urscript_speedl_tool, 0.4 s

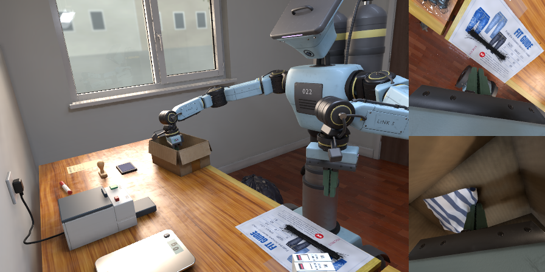R -172 489 1244, 11 99 -5, -36 9 93, 2. L 291 371 629, 0 100 0, -83 0 56, 3. Camera 510, -3 30 96, 100 9 0

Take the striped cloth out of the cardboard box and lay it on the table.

speedl(in_tool([-0.013, -0.028, -0.085, -0.04, 0.01, -0.03]), a=5) # right
rq_move(255) # right
speedl(in_tool([0.000, 0.000, 0.000, 0.00, 0.00, 0.00]), a=5) # left
rq_move(240) # left
